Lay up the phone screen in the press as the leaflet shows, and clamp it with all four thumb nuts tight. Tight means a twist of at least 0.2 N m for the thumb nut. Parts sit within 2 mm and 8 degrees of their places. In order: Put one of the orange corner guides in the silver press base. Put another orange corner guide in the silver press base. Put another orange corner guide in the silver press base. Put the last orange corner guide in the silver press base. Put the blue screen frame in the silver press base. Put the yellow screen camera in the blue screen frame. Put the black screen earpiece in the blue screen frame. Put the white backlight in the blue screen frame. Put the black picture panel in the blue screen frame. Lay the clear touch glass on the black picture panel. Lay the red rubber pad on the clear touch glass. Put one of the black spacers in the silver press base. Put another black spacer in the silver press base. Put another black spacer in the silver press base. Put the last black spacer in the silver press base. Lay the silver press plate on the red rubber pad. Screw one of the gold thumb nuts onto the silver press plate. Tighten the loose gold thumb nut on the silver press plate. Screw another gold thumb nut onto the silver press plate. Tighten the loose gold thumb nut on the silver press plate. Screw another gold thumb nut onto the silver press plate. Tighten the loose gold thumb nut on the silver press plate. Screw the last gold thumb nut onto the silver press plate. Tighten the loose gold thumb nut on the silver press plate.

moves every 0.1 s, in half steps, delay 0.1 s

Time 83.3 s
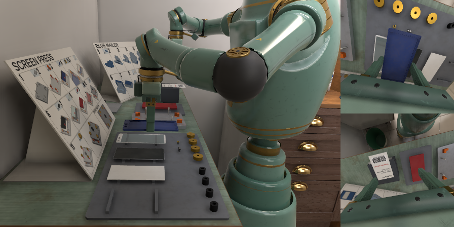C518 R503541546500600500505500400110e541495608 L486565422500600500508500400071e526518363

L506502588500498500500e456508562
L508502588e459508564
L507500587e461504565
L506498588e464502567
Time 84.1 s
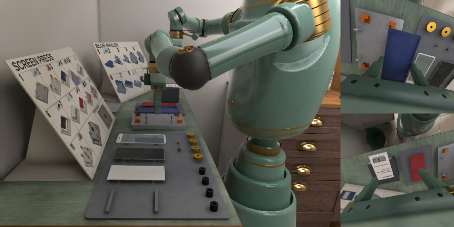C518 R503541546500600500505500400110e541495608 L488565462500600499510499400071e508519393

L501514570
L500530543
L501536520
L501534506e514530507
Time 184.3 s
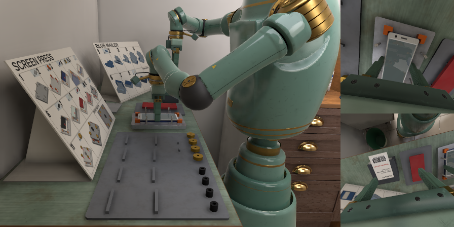C518 R503541546500600500505500400110e541495608 L488578477500600500489500599069e516538412

hold
hold
L499498502
hold
hold
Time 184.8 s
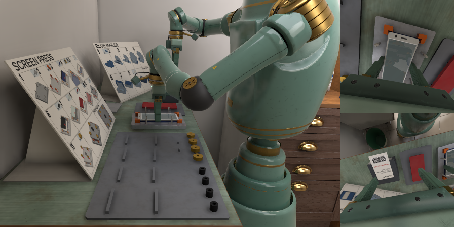C518 R503541546500600500505500400110e541495608 L488578477500600500489500599069e516538412

hold
L500498500500500500505
hold
hold
hold
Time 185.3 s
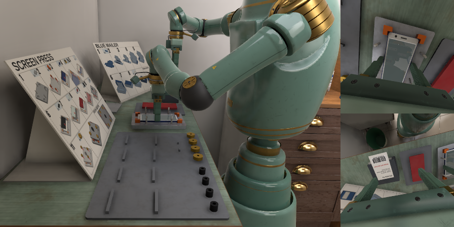C518 R503541546500600500505500400110e542495608 L487578477500600500489500599074e516538412

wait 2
L502496501
L502492501500500500497
L500492500500500500508
L500494500
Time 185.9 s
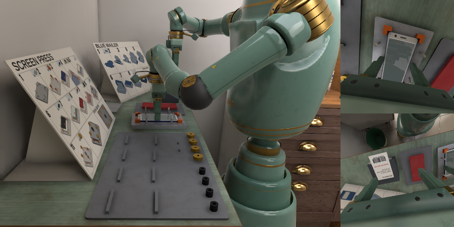C518 R503541546500600500505500400110e542495608 L487577477500600500489500599071e516537412

L501498498500500500497
L501502498
L501506498
L500506500500500500497
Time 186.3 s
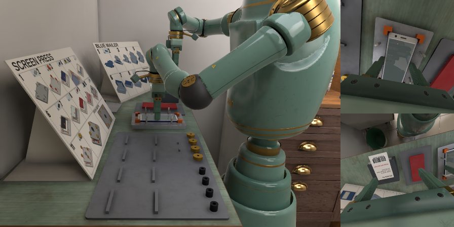C518 R503541546500600500505500400110e542495608 L487577477500600500489500599069e516537412

L500504500
L500504500500500500497
L503502499
L506502499500500500497
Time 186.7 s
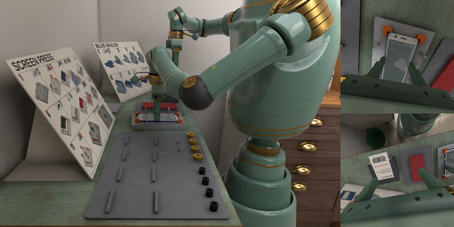C518 R504541546500600500505500400110e542495608 L487578477500600500489500599063e516538412

hold
L503502499500500500497
hold
L503502499500500500497
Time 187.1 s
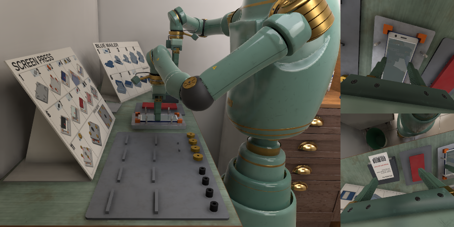C518 R504541546500600500505500400110e542495608 L488578477500600500489500599057e516538412

hold
L500502500500500500497
hold
L500500500500500500497
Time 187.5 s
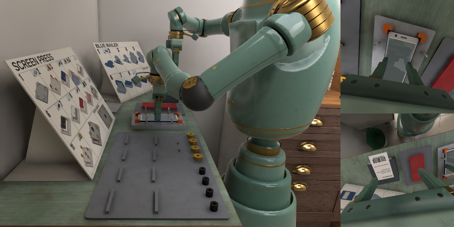C518 R504541546500600500505500400110e541495608 L488578477500600500489500599050e516538412

hold
L500500500500500500497
hold
L500500500500500500505
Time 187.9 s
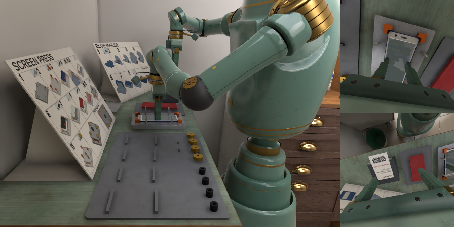C518 R504541546500600500505500400110e541495608 L488578477500600500489500599044e516538412

R497504493 L501492498
R493512486500500500495 L502480497500498500497
R488518478 L507458478500494500500
R486522474500500500497 L515442460500488500497
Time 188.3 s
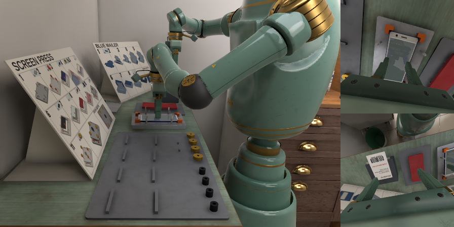C518 R502543544500600500505500400105e540496607 L488575476500600500488500599045e515537411

R486524471 L521454444500478500500
R485524468500500500497 L525476437499470497497
R485524468 L526490436499466497500e510488432
R486524471499500502496 L525496435498464499497e518492435
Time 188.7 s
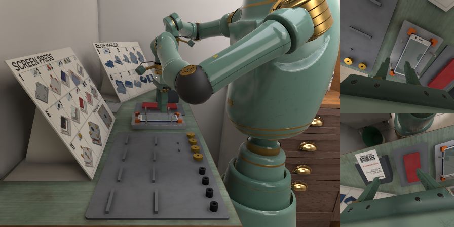C518 R499549538501600501505501400099e533500603 L493567464500600501470499595040e512530398

R487524472 L525498435498464499500e520492434
R487522472500500500497 L525500437500464500500
R486524471 L524500436501464498500
R487524472500500500497 L522500435499464497500
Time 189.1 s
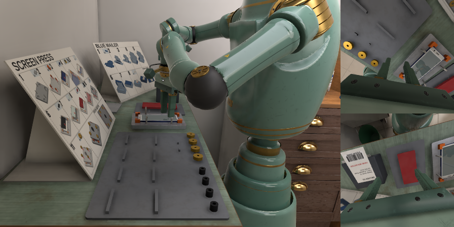C518 R496554532501600500505500400092e527504598 L498567450499600501446499584037e517528384

R489524473 L524500436498464499500
R489522473 L524500436498464499503
R490522476 L524500432498464499500
R489524481501500503496 L524502432500464500497e550490440
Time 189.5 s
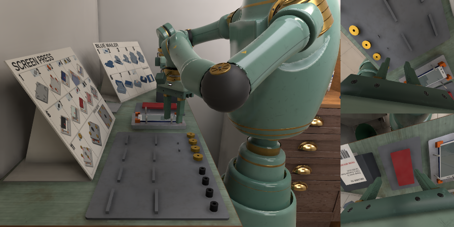C518 R493559526501600500505500400089e522508593 L502567436500600500425500566040e524525370

R492526483 L525500435501466498500e554490445
R493524486 L525500437499466497497e552484448
R493522488 L526500440498464499500e552480451
R497522491 L526502440500464500500
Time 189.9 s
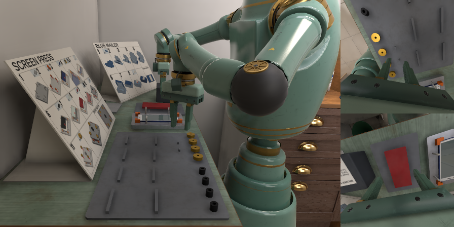C518 R491565522500600501505501400085e519512589 L508567422500600500410500544034e535522357

R497520493 L524500439500466500500
R498520496 L525498437498466499497
R499520497 L523498438498464499496
R500520500 L522500435500464500500
